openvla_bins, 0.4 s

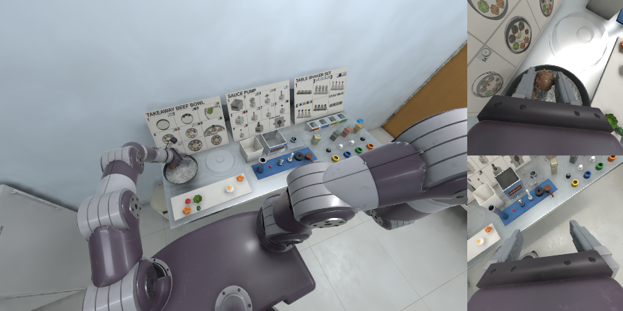R 392 109 631, 7 -13 99, 99 8 -6, 94. L -261 13 952, 48 8 87, 66 62 -42, 41. Base. Camera 884, 0 -56 -83

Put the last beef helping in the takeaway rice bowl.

128 128 128 128 128 128 255 128 138 140 128 128 128 104 128 128 128
